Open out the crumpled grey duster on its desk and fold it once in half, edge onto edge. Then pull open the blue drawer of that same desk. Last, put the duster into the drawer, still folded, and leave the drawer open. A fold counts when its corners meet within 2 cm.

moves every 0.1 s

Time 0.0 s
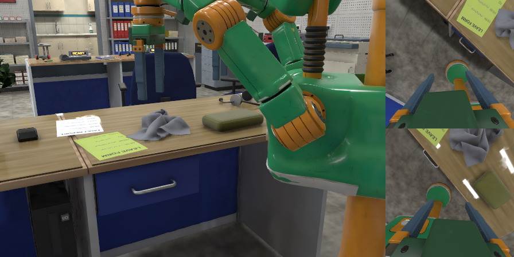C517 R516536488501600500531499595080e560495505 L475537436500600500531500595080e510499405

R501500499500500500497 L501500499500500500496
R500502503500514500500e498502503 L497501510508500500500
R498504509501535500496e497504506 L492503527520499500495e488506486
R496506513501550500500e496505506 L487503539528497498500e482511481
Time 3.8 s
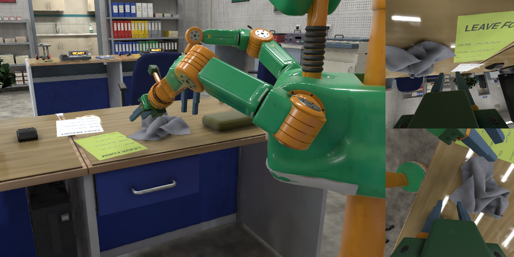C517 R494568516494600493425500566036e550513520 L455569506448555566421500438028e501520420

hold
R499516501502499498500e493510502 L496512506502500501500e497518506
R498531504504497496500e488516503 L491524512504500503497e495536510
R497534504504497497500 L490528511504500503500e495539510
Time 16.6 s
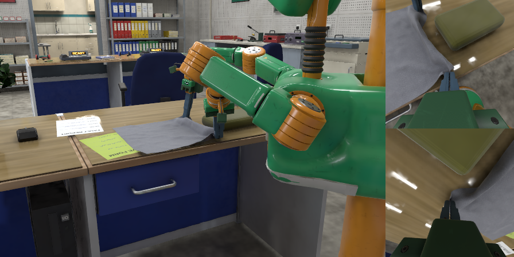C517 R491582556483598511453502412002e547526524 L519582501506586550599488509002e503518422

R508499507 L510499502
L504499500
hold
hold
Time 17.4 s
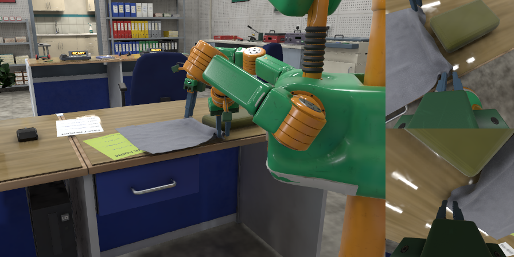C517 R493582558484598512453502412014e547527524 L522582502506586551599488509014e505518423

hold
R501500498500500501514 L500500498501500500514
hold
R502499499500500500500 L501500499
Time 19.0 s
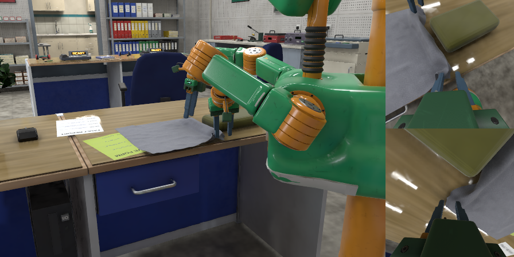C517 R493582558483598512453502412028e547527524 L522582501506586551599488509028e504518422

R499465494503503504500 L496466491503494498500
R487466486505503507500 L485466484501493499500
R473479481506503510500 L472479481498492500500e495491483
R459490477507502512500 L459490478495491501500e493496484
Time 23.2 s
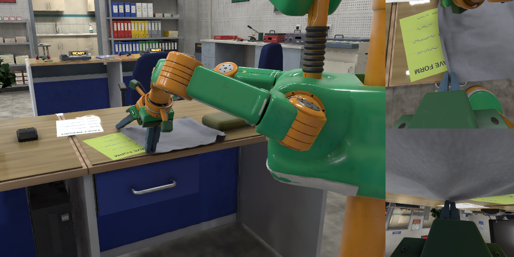C517 R433584531432555548443500418002e524537505 L468585475480590540589500545005e493521402

R497491497500500501500 L494492496
R494491496502499504500 L490492494500500500495
R492495494505497507500 L488496492
R491498493506497508500 L487498491
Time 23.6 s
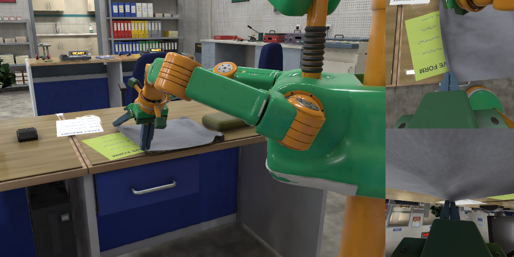C517 R431582530429552548443500418002e523537504 L465582474480590539589500545002e492522401

R492498494505497508500 L487499491
R496498496503498505500 L492500494
hold
hold
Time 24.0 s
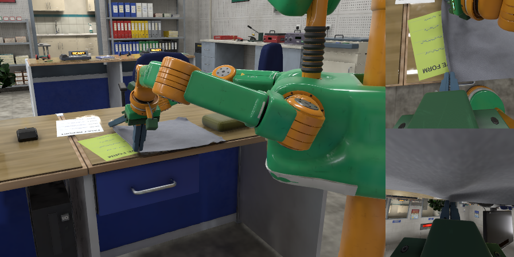C517 R428581528424543548446500416002e523539503 L460582472480590540589500545002e492523400

hold
hold
hold
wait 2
R514485505498504497500 L513485506
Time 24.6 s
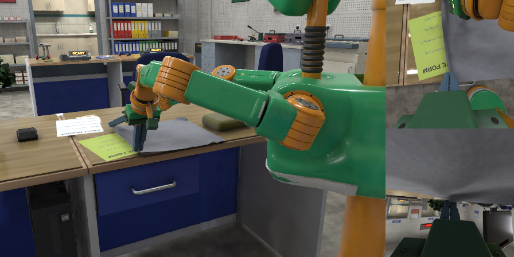C517 R428581528424543548446500416002e523539503 L460582472480590539589500545002e492523400

R527471511496507494500 L526470512e510480508
R535464514494508493500 L533463514e513476511
R535465515494508492500 L533464515
R534470515494509492500 L532468516
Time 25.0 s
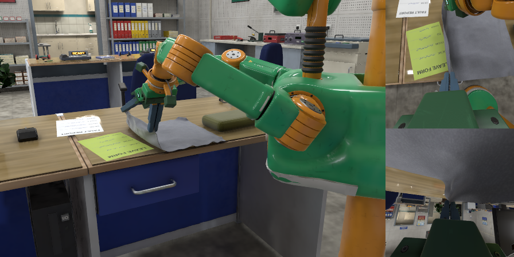C517 R440568534433553552438499422002e530526510 L472568477479590539589501545002e497513403

R535475516494510492500 L533473517
R539482518495511493500 L537481518
R542489519495512494500e518486510 L541489519
R544498520495513495500 L542498520502501499500
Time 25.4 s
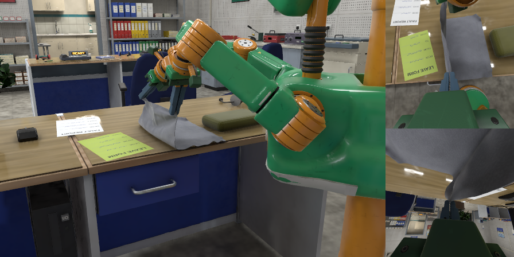C517 R453560540445561556428499430002e538519516 L485560484479590539589501546002e503508410

R542507520495512495500 L541506519503501498500
R540516520496511495500 L539515519504501497500e511498514
R537520518497510496500 L535519517505501497500
R524514511498506497500 L522514510
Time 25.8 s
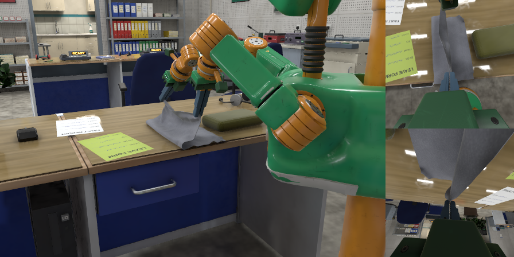C517 R472565550458568560418500443002e547519522 L503565493481588543589497545002e509506416

R510505503 L509505502
hold
R501499498500501500500
hold
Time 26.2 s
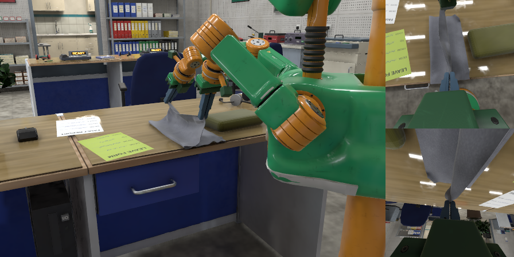C517 R474566551461570560416501445002e548520522 L505566494482588544589495545002e509506416

hold
R501500500
hold
hold
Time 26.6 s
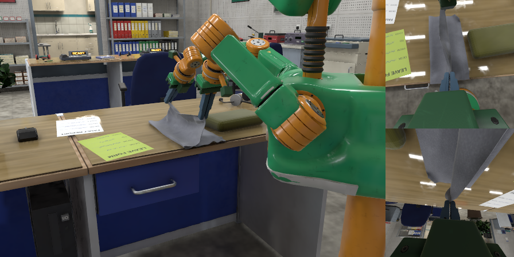C517 R474566551461570560416500446002e548520522 L505566494482588544589496545002e509506416

hold
R510510505500501500500 L510510505503500499500
R519521512499501500500 L519521510505500497500
R523525514499501499500e518517514 L522525512506500497500
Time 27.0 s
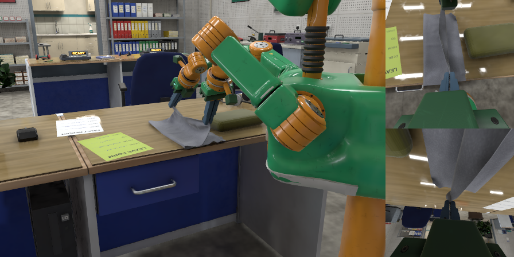C517 R478571554461570560416500446002e552522525 L509571496484587547589493545002e509507418

R521524513499502499500 L520524511505500497500
R516522509 L516522507504500496500
R511519506e509514506 L512520504503500497500
R507511502 L508512502502500498500
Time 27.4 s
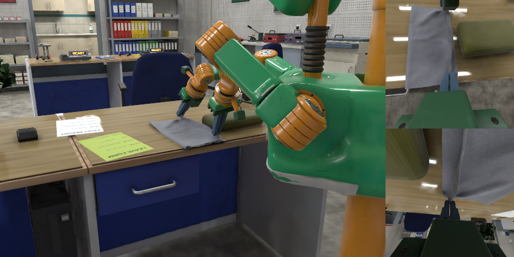C517 R485581558463571560415500447002e557529529 L516581500487584552588486545002e511509423

L504504500
R501499499
hold
hold
hold
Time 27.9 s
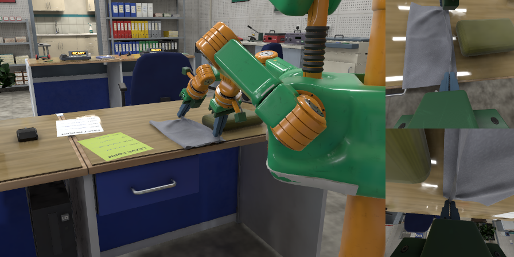C517 R485581558463571560415500447002e558529529 L517581500488584552588485545002e511510423

hold
R500499499
hold
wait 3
R500500499500500500510 L500500499500500500510
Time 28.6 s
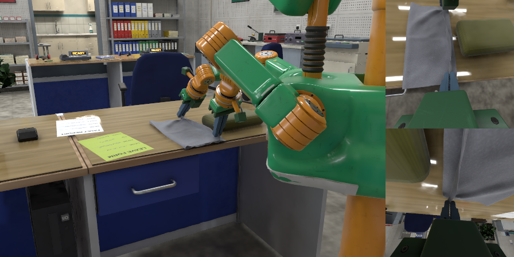C517 R485581558463571560415500447002e557529529 L517581500488584552588485545002e511510423

R500500499500500500507 L500500499500500500508
hold
R501499499
hold
hold
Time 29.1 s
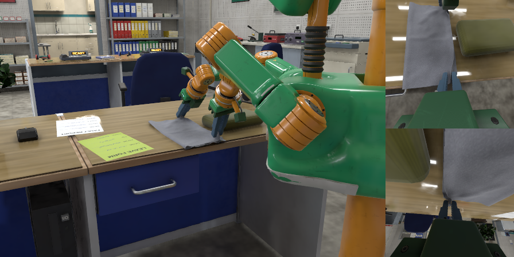C517 R485581558463571560415500447008e557529529 L516582500488585552588485545010e511510423

R501499499500500500510 L501500498501500500508
hold
hold
hold
R504498500 L504498500502501499500
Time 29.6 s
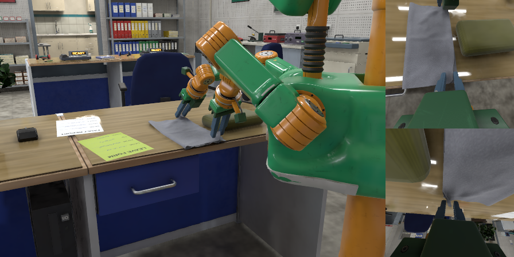C517 R485581559463571560415500447018e557529529 L516582500488584553588485545018e511509423

R509496503 L510495503506504496500
R511490503501500500506 L512489502507504495507
R509482500 L508482499504503498500
R505475497500500500512 L503476496501502501505
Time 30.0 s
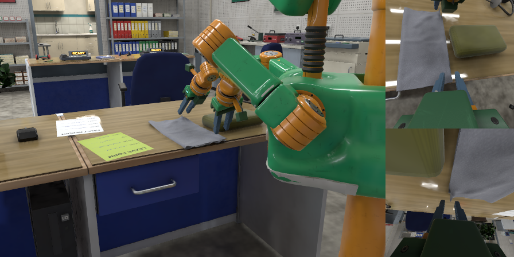C517 R488578560463571560415500447024e562529530 L520578501494581559589478540025e509508420

R503472495 L500472493500501503500e503489490
R501477495 L500477494499500503500
R501488497 L500488496
hold
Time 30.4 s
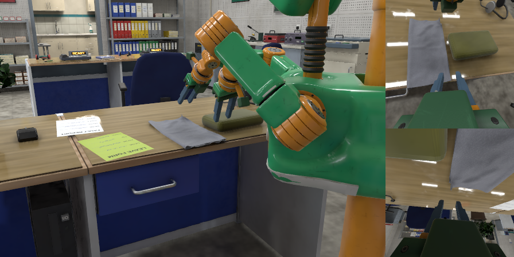C517 R489568558462571560415500447030e562527529 L520568499492581558590481539030e511505417

hold
hold
hold
R501498500502485491500 L494499492496506503500
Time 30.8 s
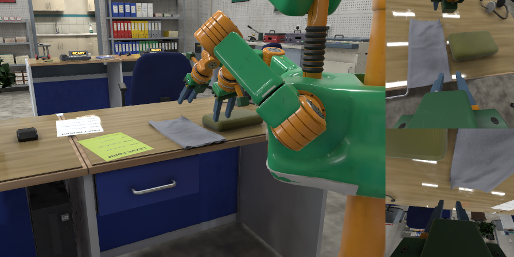C517 R489568559463571560415500447030e562527529 L520568499492581558590481539030e510505417

R502497501504470482500 L487499486491512505500
R502496502505463478500 L485499484489515506500
R502496502505463477500 L485498484489515506500
R502496502505462477500 L484498483488515507500
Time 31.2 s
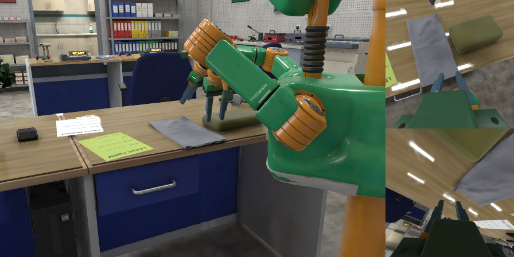C517 R490567560460578547446522418030e564526530 L515567494496587549597491524030e505509414

R501496502505463478500 L484499482488515507500
R502497502507463478500 L483501479489516507500
R502498502509462479500 L481503476489517506500
R503500503512462481500e487493495 L478506473488519506500
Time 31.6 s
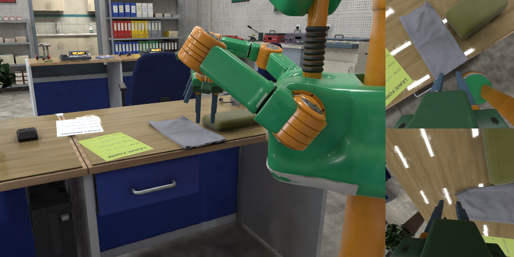C517 R490566561466588533505537407030e558524528 L507567487498593536600502501030e502512413

R503501503514463483500 L477509470488521506500
R503501504515463484500 L476511468488522506500
R503502504514463483500 L475511467488523506500
R503503504514462483500 L474512467487523505500e495507496
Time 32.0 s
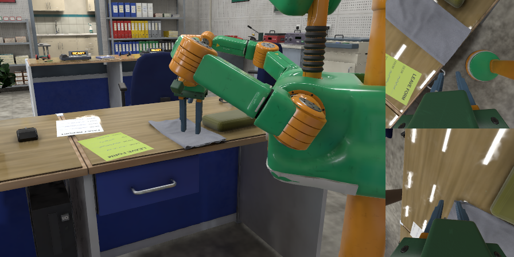C517 R491567564472590533567543439030e556523527 L496571473500598519593507465030e498516410

R503504503515462484500 L474513469489522505500e495506496
R504505503517462486500 L475514474497522505500
R505507502517462489497 L476516478507522504500
R505509501517462491500 L477518482513521502500
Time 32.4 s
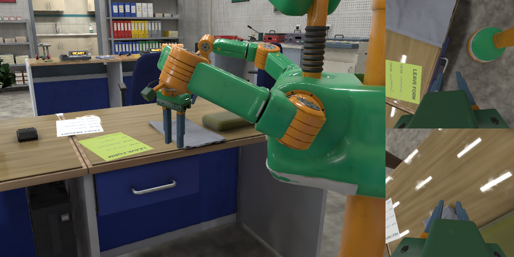C517 R492569565471588538594533495027e559524528 L485577463500599516577511437030e493520402

R505510501518461492500 L477519486517521500500
R504511501518462493500 L477520489518520500500
R504512501518461493497 L477521489519520500500
R504511501517462492500 L477520488518520500500
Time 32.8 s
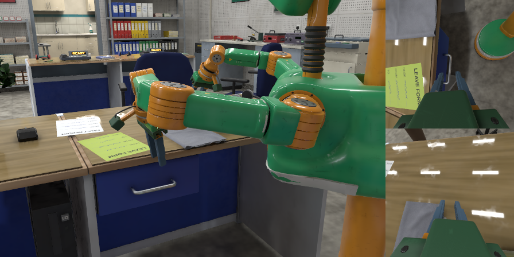C517 R494574566457581540582516555024e569531531 L475586458510591541555529422030e489533386

R505510501516465493500 L479519488517519501500
R503507500511477496500 L487512492511512501500
L496504497
hold
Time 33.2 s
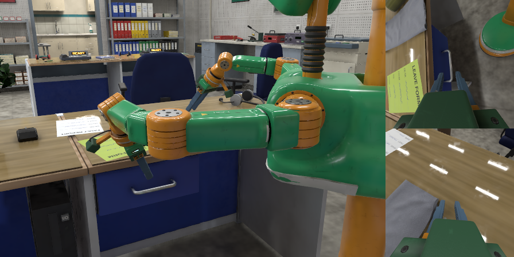C517 R495577566450578536559501581024e575534532 L469591455519582553541542419030e489541382

hold
R498501484498501497504
R494503470497502495506
R493505467497502494500e485488498
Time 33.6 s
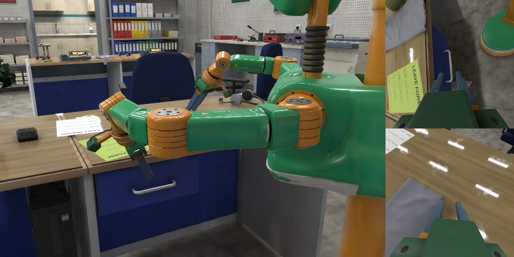C517 R493578561453581535560500580030e572533532 L469591456519583553541542419030e489541382

R494509473497502496500
R496513483498501498500
R498516491499500499496
R498510495
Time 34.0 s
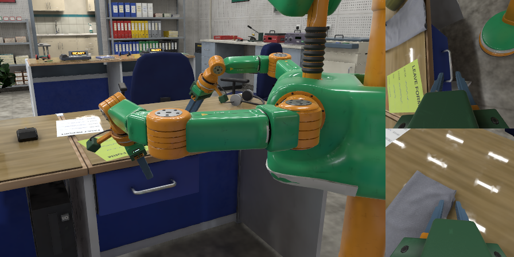C517 R491583553457584534562500579029e568531531 L469591456519583553541542419030e489541382

R499503496500500500494
R499500496
R499500497500500500492
R499500497
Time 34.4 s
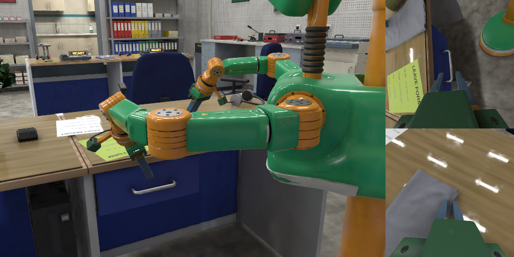C517 R490584552457584534562500579013e568531531 L469591456519583553541542419030e489541382

R498500497500500500497
R498500496
R499500497
R499500497
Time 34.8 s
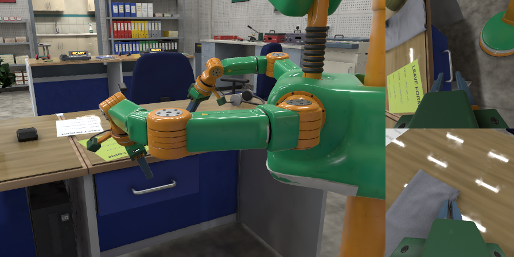C517 R490584551457584534562500579009e567531531 L469591456519583553541542419030e489541382

R500500498
hold
hold
hold
R500500499500500500497
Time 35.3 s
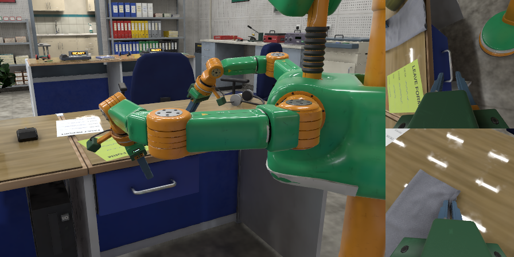C517 R489584551457584534562500579008e567531531 L469591456519583553541542419030e489541382

hold
hold
R500500499500500500504
R500500498500500500495
hold
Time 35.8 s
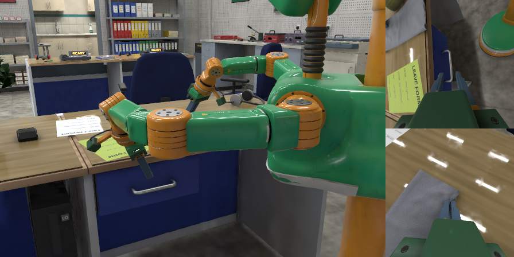C517 R489584550457584534562500579004e566531531 L469591456519583553541542419030e489541382

hold
hold
hold
hold
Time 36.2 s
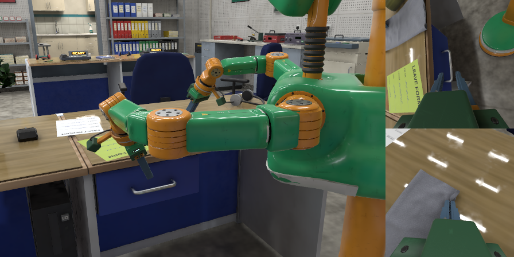C517 R489584550457584534562500579002e566531531 L469591456519583553541542419030e489541382

R500496499
R500489498
R500484498
R500482497
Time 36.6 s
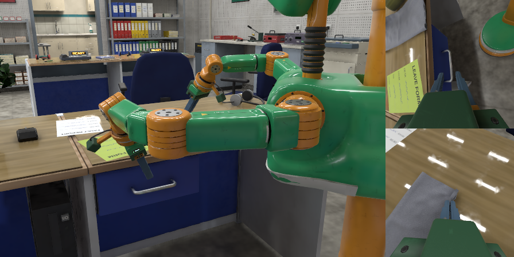C517 R489580550457584534562500579002e566529531 L469591456519583553541542419030e489541382

R501486498
R501492498
R500498499
hold
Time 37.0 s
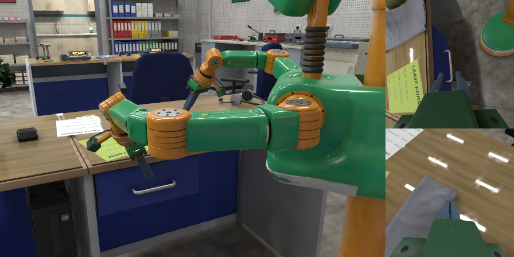C517 R489577550457584534562500579002e566528530 L469591456519583553541542419030e489541382

hold
hold
R505503503
R508507505
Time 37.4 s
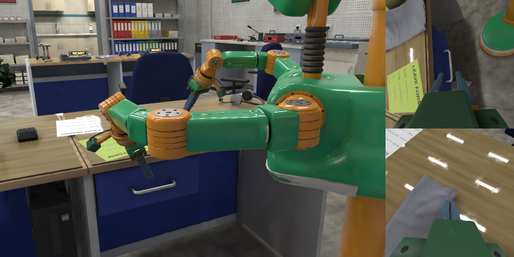C517 R490578551457584534562500579002e567529531 L469591456519583553541542419030e489541382

R505509503
R501509499
R497509496
R495508494
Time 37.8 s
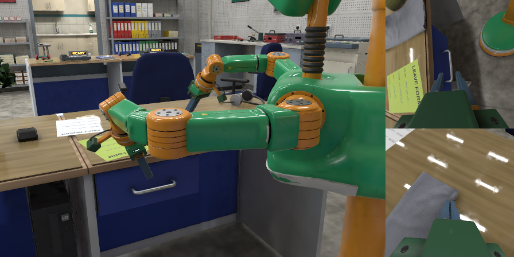C517 R490582551457584534562500579002e567530531 L469591456519583553541542419030e489541382

R494506493
R494504493500499500510
R497502497500499500508
R500500500500500501514
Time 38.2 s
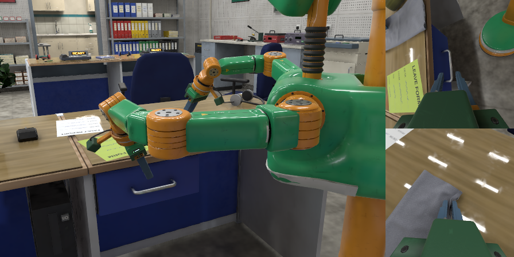C517 R487584549457584534561499579011e564530531 L469591456519583553541542419030e489541382

R503498502
R503497502500500500503
R503490502
R504484504
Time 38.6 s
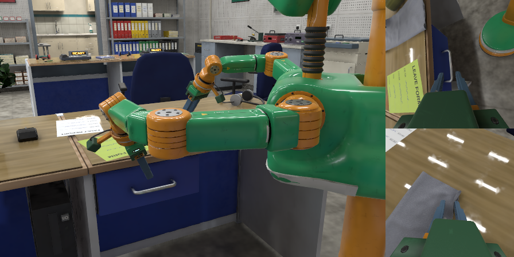C517 R488581551457584534561500579022e566530531 L469591456519583553541542419030e489541382

R507485510501499502500
R509490519502499503500
R511495528503498504500
R511499531504498505500
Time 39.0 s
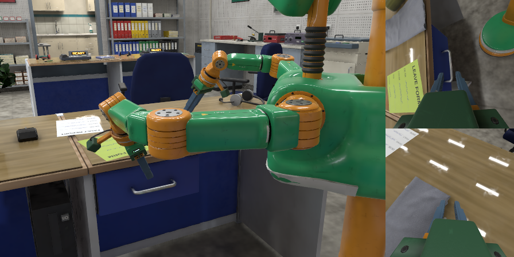C517 R492577560452581535559501580022e571532531 L469591456519583553541542419030e489541382

R508501520504499504500
R504500507
R501499500501500500500
hold
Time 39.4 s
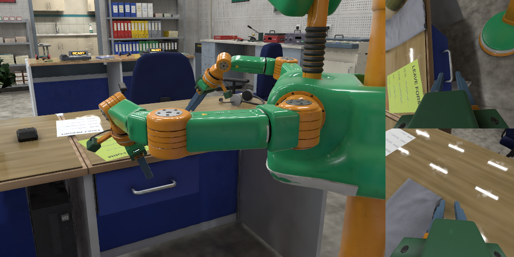C517 R494578564450579536559500581022e574534532 L469591456519583553541542419030e489541382

hold
R497496496496509496503
R493493494492517493504e466477495
R490491492490521492500
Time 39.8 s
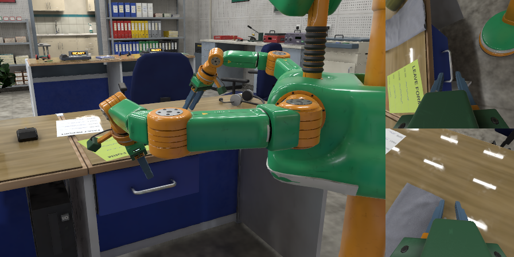C517 R491576563461584537571501571026e567530531 L469591456519583553541542419030e489541382

R491490492490521492500
R492490492490521492500
R492491493491519493500
R495494494495512496500
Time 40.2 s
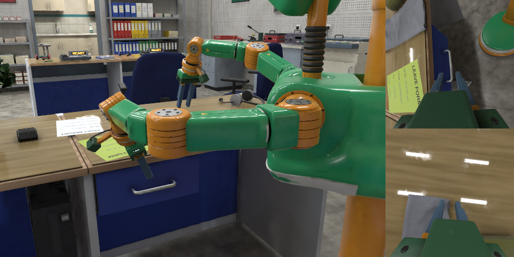C517 R488572560482593533588500547026e548523524 L469591456519583553541542419030e489541382

hold
hold
R501499500
hold
